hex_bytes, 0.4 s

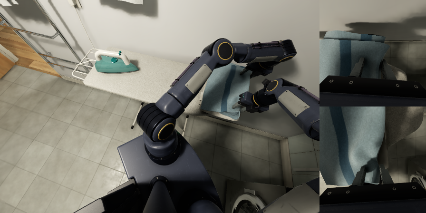R 405 606 288, -11 98 15, 92 16 -37, 36. L 508 604 506, -5 97 25, 91 14 -38, 43. Camera 1584, 0 90 44, 100 0 0

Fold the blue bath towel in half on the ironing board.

7D17B68189587DC82FD407EB781825969804829B22
